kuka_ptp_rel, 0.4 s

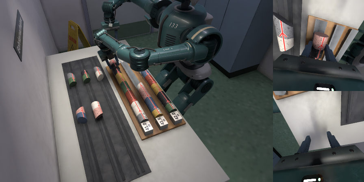R joints 113 79 -107 127 -83 91 -43, 343 -318 107, 1 0 -100, 100 2 1, 56. L joints 89 -4 -91 72 103 -92 -14, 401 -98 62, -24 -1 -97, -97 0 24, 41. Torso joints 306. Base. Camera 626 800 732, -27 -66 -70, -92 39 -1

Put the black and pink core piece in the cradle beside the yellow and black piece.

R: PTP_REL {A1 -0.34, A2 0.03, A3 -0.26, A4 0.10, A5 -0.43, A6 -0.43, A7 0.03}
L: PTP_REL {A1 -1.09, A2 0.40, A3 -1.58, A4 0.35, A5 -0.62, A6 1.65, A7 -0.48}
L: GRIP(31.5)
SET_torso({t1 3.1})
